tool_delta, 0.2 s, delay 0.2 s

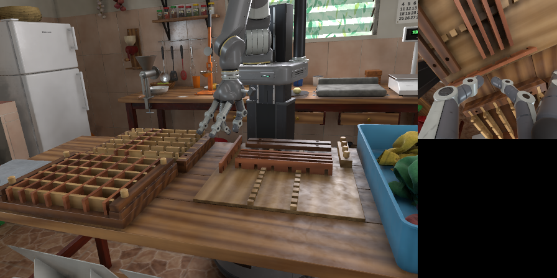R 64 296 1042, -1 100 0, -73 -1 -68, 14, tips 0 -20 176, 30 125 157, 0 18 178, -30 125 157. Base. Camera 418, -2 30 95, 100 6 0

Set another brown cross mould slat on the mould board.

R602448502500501465501t500500500i500501500m500500500r500500500 B500500500
